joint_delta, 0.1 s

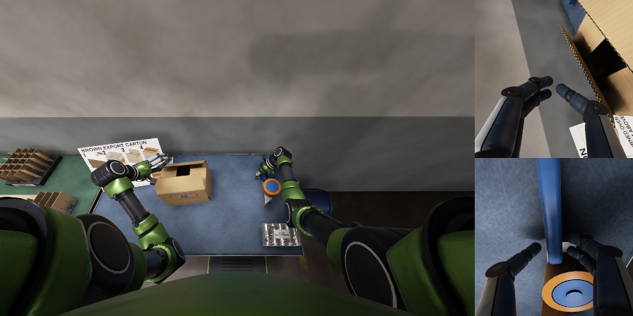R joints 2 20 58 39 -89 71, 557 -170 36, 0 0 -100, 20 -98 0, 39, tips 0 -29 145, 12 28 147, -12 28 147. L joints 39 -1 123 27 -106 -72, 499 331 332, 73 -58 -37, -18 37 -91, 5, tips 0 12 146, 12 -10 146, -12 -10 146. Torso joints 768. Base. Head 0 57. Camera 104 1 961, 54 0 -84, 0 -100 0

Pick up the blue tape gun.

R500500500500500500490t500505500i500495500m500494500 L500500500500500500499t500500500i500500500m500500500 B500500500 E501500
